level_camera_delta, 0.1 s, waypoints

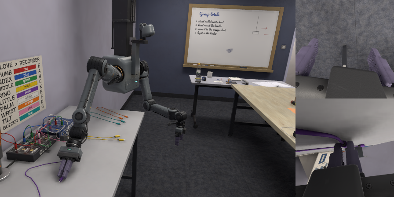R -340 616 845, -11 57 -81, 99 0 -13, 10. L 286 822 1613, 0 100 0, -41 0 -91, 94. Base. Camera 1436, 1 29 96, 100 -5 0

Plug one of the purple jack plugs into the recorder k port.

R491445538520491498490 L500499500 B500500500
